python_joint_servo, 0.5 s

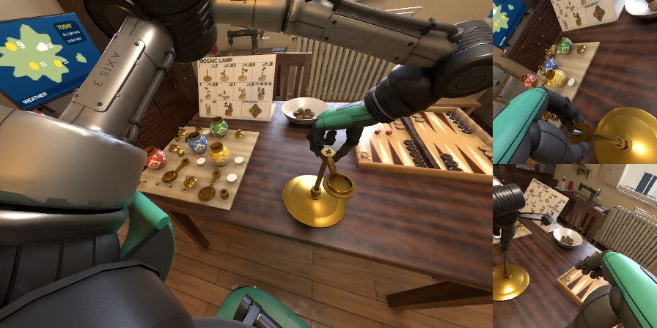R joints 82 64 -38 96 112 -81 -3, 512 -228 346, -10 37 -92, 73 66 19, 96, tips 15 -12 123, 21 106 124, 4 106 125, -13 107 122, -28 104 102. L joints 132 15 -115 95 104 -107 143, 474 83 202, -11 2 -99, -24 -97 1, 21, tips 16 -27 124, 24 -64 125, 6 -62 125, -10 -43 56, -22 -42 51. Torso joints 189. Base. Head 35 37. Camera 154 51 476, 52 46 -72, 57 -81 -11
right.servo_j([1.430, 1.116, -0.667, 1.683, 1.948, -1.406, -0.058])
right.gripper.move(0.096)
right.move_thumb(0.015, -0.012, 0.123)
right.move_index(0.021, 0.106, 0.124)
right.move_middle(0.004, 0.106, 0.125)
right.move_ring(-0.013, 0.107, 0.122)
right.move_little(-0.028, 0.104, 0.102)
left.servo_j([2.306, 0.257, -2.013, 1.663, 1.813, -1.859, 2.503])
left.gripper.move(0.021)
left.move_thumb(0.016, -0.027, 0.124)
left.move_index(0.024, -0.064, 0.125)
left.move_middle(0.006, -0.062, 0.125)
left.move_ring(-0.010, -0.043, 0.056)
left.move_little(-0.022, -0.042, 0.051)
torso.move(0.189)
base.move(0.000, 0.000, 0.000)
head.move(0.619, 0.647)

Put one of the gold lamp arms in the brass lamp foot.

right.servo_j([1.429, 1.116, -0.668, 1.682, 1.948, -1.406, -0.059])
left.servo_j([2.343, 0.305, -2.066, 1.880, 1.672, -1.697, 2.761])
left.gripper.move(0.006)
left.move_thumb(0.016, -0.040, 0.121)
left.move_index(0.023, -0.057, 0.123)
left.move_middle(0.006, -0.057, 0.123)
left.move_ring(-0.010, -0.043, 0.055)
left.move_little(-0.021, -0.041, 0.052)
